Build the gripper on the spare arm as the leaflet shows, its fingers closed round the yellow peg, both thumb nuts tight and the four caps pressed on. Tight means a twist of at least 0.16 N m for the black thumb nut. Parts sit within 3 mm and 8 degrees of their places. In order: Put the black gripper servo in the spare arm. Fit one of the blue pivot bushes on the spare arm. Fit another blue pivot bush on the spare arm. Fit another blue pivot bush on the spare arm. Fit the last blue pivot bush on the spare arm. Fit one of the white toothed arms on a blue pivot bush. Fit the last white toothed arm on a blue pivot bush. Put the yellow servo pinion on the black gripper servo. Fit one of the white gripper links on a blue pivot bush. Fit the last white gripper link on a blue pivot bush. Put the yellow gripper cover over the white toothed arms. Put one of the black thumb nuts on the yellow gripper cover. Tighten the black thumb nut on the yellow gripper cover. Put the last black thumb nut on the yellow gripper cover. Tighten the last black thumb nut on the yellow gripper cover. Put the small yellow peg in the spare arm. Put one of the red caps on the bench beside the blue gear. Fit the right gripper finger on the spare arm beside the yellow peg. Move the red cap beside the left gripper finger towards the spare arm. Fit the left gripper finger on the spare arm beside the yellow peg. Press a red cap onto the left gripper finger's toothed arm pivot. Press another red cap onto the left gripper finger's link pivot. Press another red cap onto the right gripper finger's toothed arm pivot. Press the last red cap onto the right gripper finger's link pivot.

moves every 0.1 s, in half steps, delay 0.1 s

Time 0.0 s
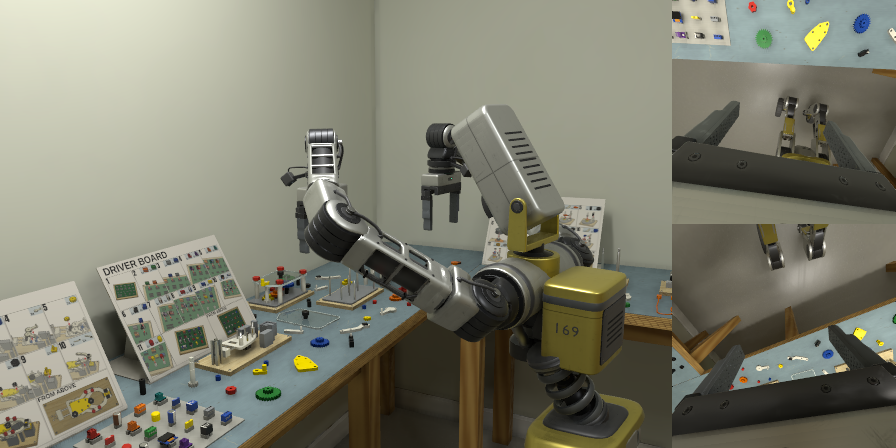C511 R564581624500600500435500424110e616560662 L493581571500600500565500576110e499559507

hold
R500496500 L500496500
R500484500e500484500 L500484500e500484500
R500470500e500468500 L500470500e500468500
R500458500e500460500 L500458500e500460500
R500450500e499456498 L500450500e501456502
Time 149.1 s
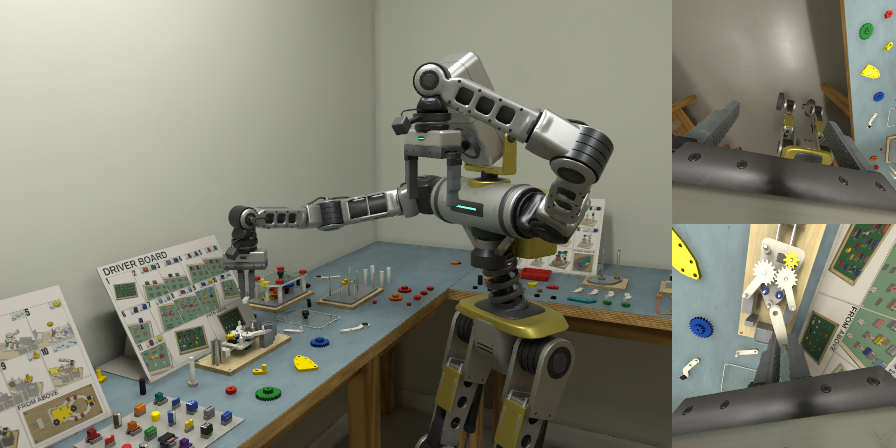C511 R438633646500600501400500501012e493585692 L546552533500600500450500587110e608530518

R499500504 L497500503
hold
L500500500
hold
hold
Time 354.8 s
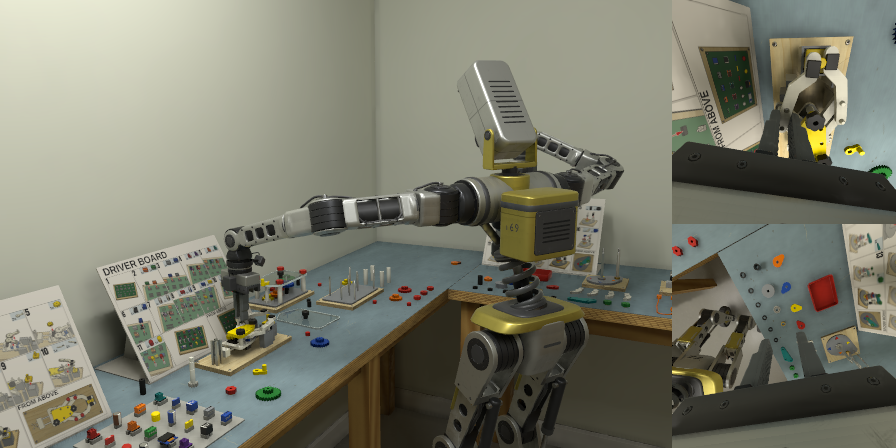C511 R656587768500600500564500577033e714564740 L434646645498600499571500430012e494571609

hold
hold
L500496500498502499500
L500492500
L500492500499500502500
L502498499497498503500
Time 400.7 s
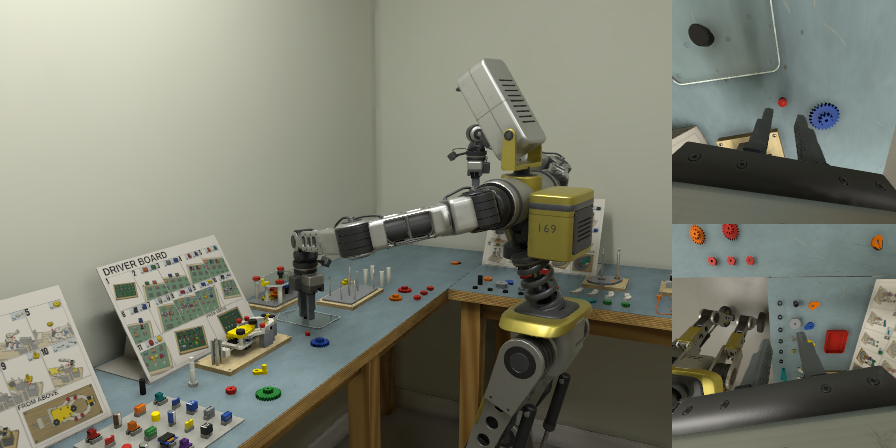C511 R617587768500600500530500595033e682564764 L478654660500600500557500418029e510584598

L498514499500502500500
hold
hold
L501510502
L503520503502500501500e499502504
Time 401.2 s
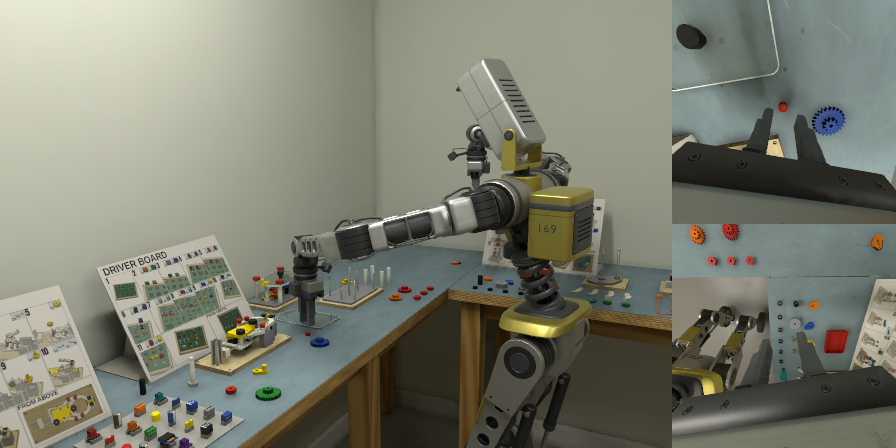C511 R617587768500600500530500595033e682564764 L477656660500600500557500418029e510585599

L503528503
L501530504
L501526502
L500518500
L500510500
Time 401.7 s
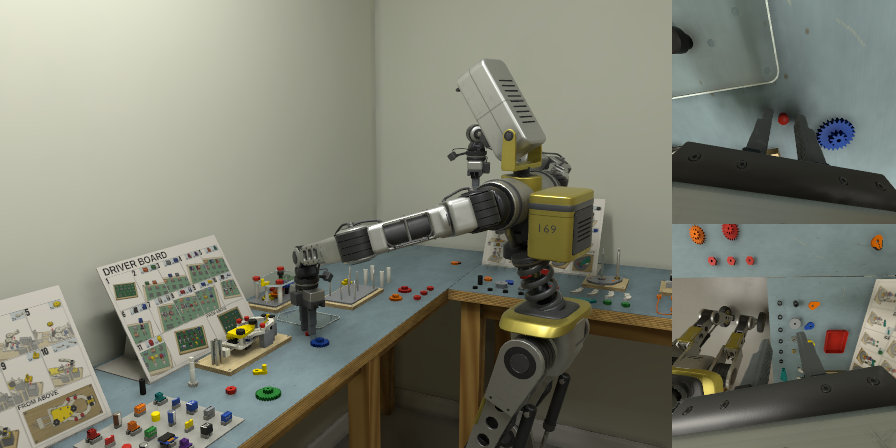C511 R617587768500600500530500595033e682564764 L478663661500600500557500418029e511587600

hold
hold
L500500500500500500471
hold
hold
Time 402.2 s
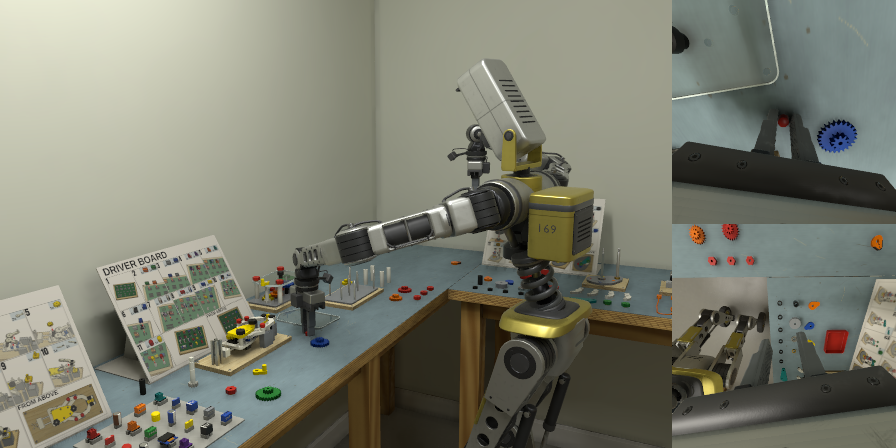C511 R617587768500600500530500595033e682564764 L478664661500600500556500417013e511587601

hold
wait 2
L500480500
L501454498500498500500
L497426495500490500500
L493406490500482500500
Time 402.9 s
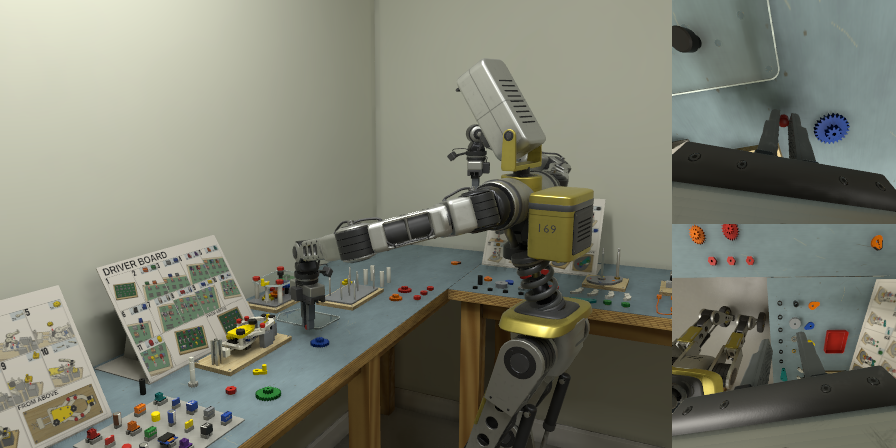C511 R617587768500600500530500595033e682564764 L478654661500600501559501419013e510583598

L479408479500474500500
L463424471498468499500
L451450461499464498500
L443472457501464498500
L435492451500464500500
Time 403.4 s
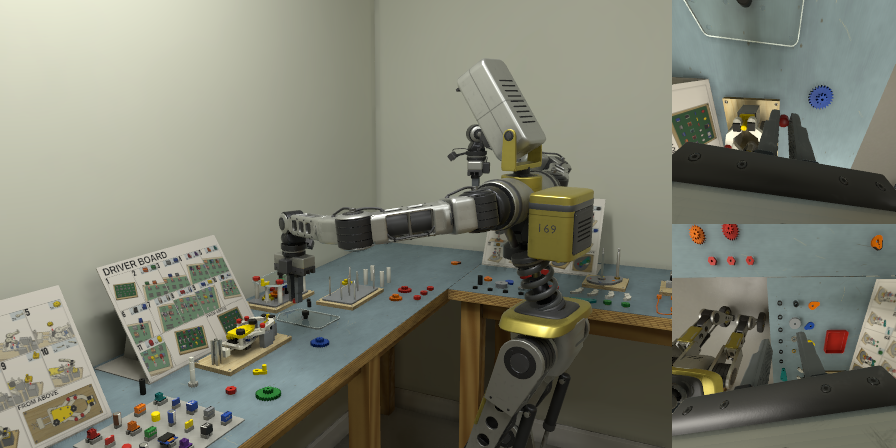C511 R617587768500600500530500595033e682564764 L467637652501600500581500441013e510577594

L432506448499466502500
L439520452499470502500
L451528461499474502500
L469532477499482502500
L486528490500492500500
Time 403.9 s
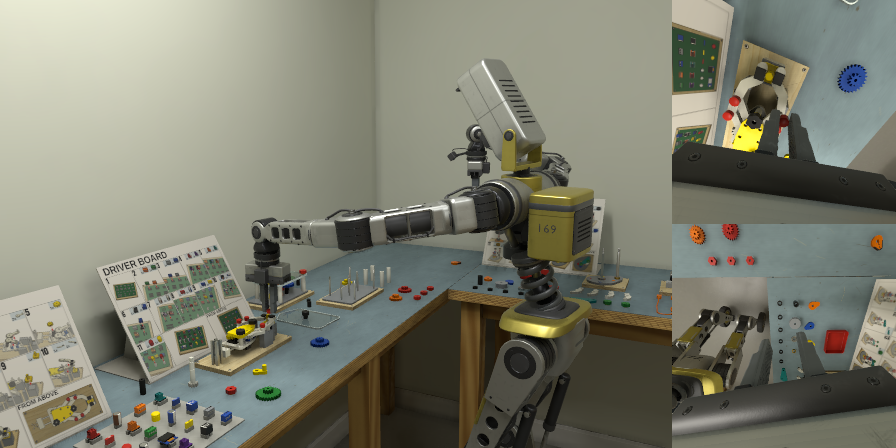C511 R617587768500600500530500595033e682564764 L453642640500600500593500464013e510579597

L495516496500496500500
L500506500
hold
hold
hold
L502502499
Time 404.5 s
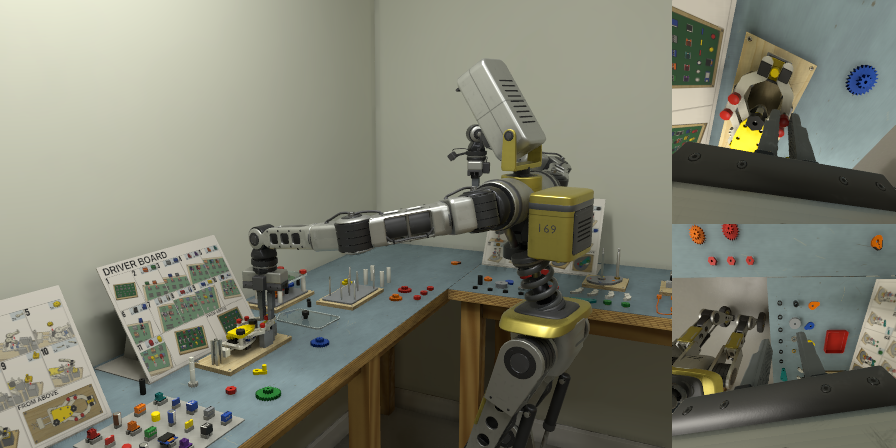C511 R617587768500600500530500595033e682564764 L452644640500600500594500466013e510580597

L502506499
L504508499
L504508499
L502508499
L500506500
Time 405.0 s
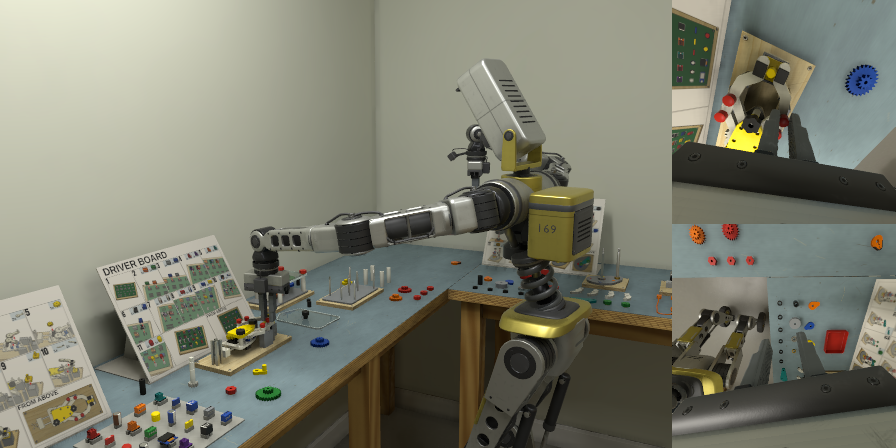C511 R617587768500600500530500595033e682564764 L453646640500600500594500466013e510580597

L499508502
L498510501
L498510501
L498502499
L501502498
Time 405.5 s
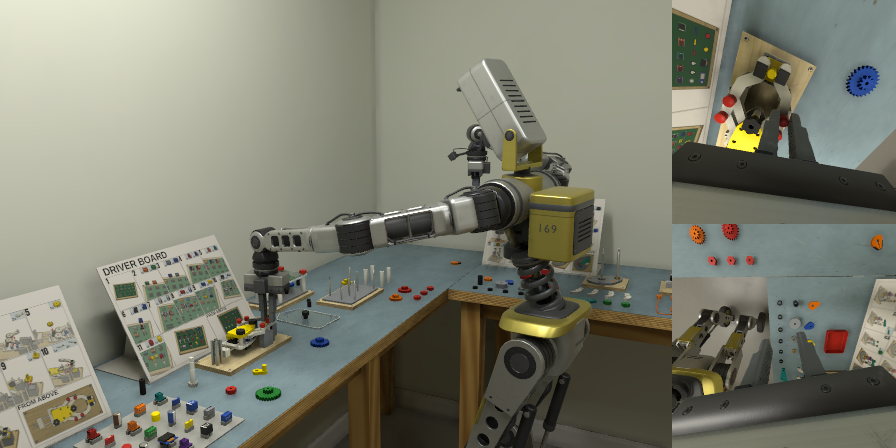C511 R617587768500600500530500595033e682564764 L453646640500600500594500466013e510581597

hold
L500502500
hold
hold
hold
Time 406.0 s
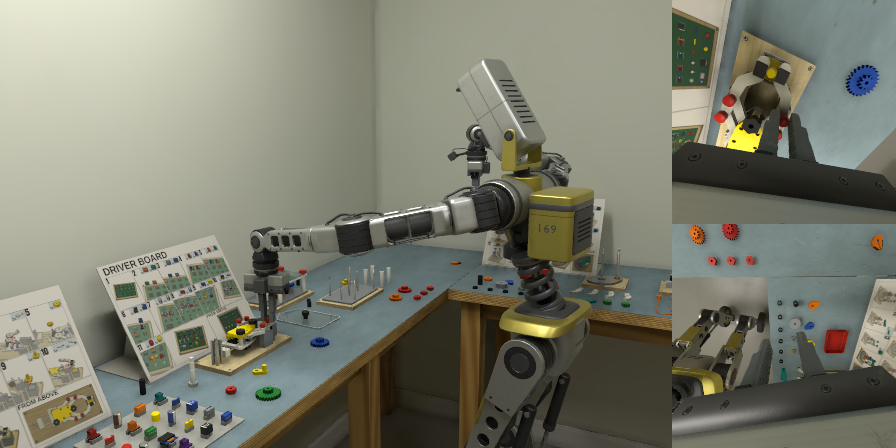C511 R617587768500600500530500595033e682564764 L453646640500600500594500466013e510580597

L500500500
L498496499
hold
L498498501
L498502501
L498504501
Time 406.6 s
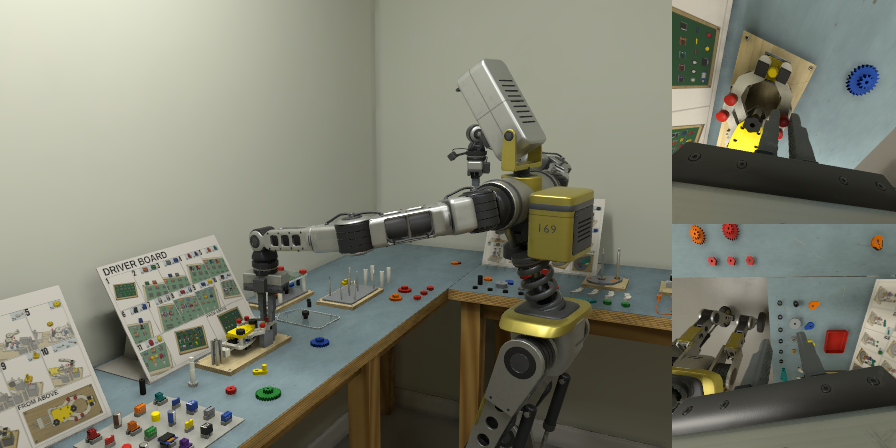C511 R617587768500600500530500595033e682564764 L452646640500600500594500466013e510580597

L499508502
L500508500
L500508500
L500508500
L500508500
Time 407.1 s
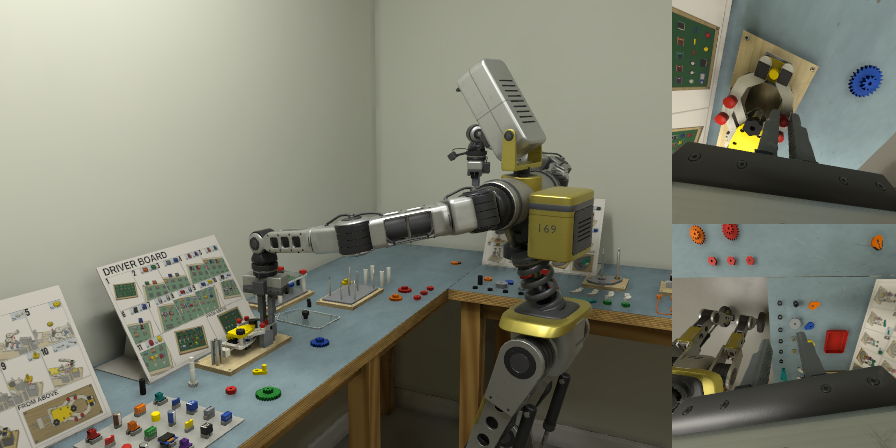C511 R617587768500600500530500595033e682564764 L452647640500600500594500466013e510581598

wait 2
L499506498
L499506496500500500515
L501504496500500500507
L501502498
hold
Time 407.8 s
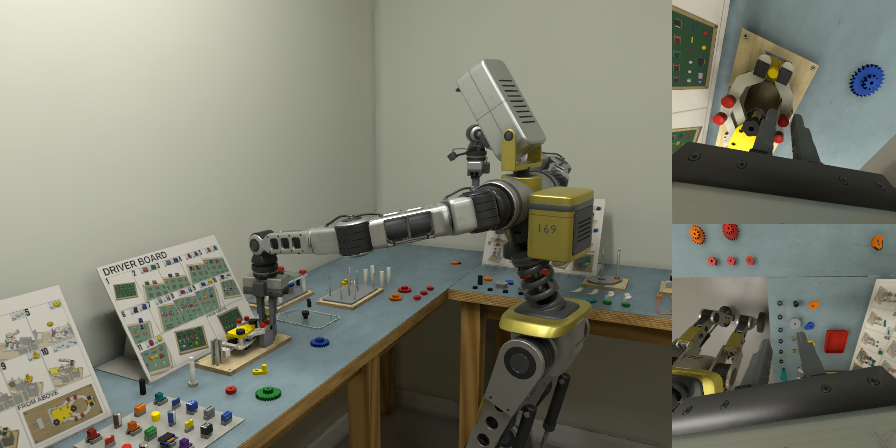C511 R617587768500600500530500595033e682564764 L452648639500600500594500466020e510581597

hold
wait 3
L500480500
L501456498500500500540
L508430492500500500540
L519414485498500499540
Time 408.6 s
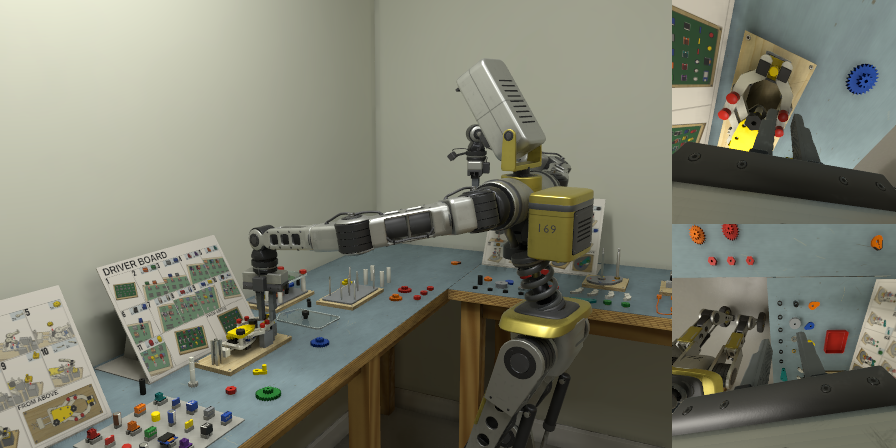C511 R617587768500600500530500595033e682564764 L453641639500600500594500466043e510578595

L527408477498500499540
L531412469500500500540
L532422467500500500513
L529434471
L522452481
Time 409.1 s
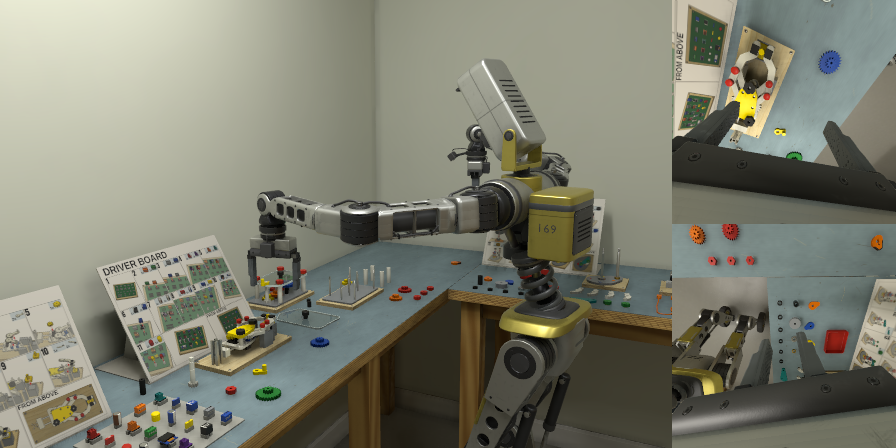C511 R617587768500600500530500595033e682564764 L461616631499600500594501466110e513570582

L515468490
L508486494
hold
L500500500
hold
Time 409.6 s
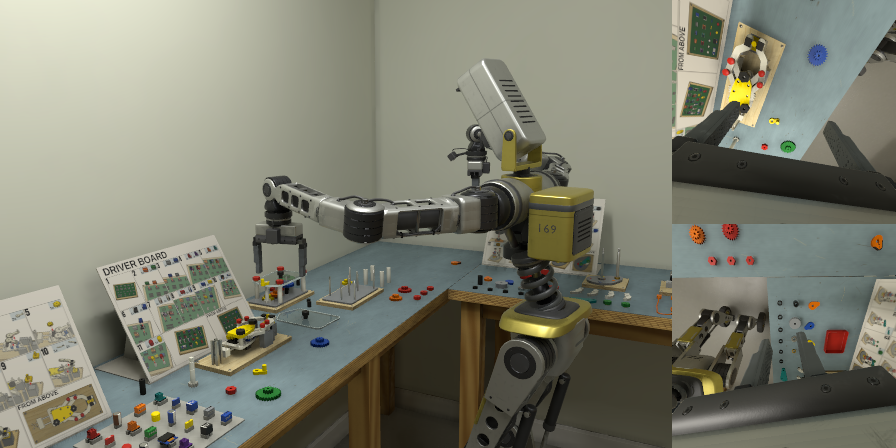C511 R617587768500600500530500595033e682564764 L463611630500600500594500466110e514569580

hold
hold
hold
hold
hold
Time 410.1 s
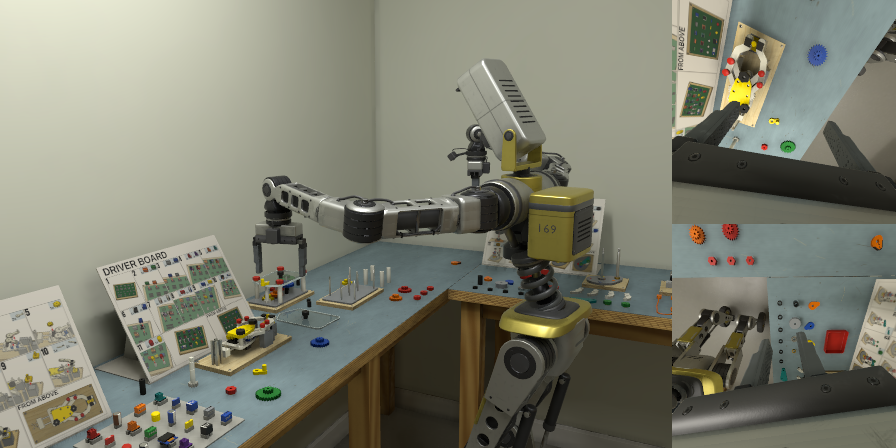C511 R617587768500600500530500595033e682564764 L463611630500600500594500466110e514569580

hold
hold
hold
hold
hold
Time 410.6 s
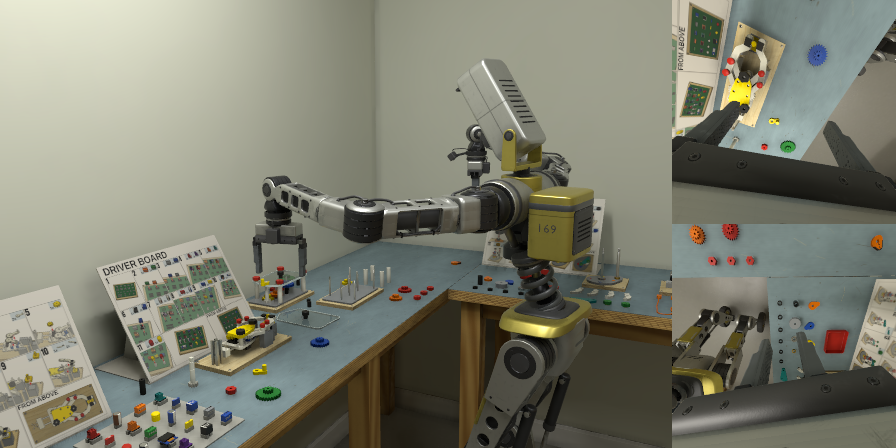C511 R617587768500600500530500595033e682564764 L463611630500600500594500466110e514569580

done
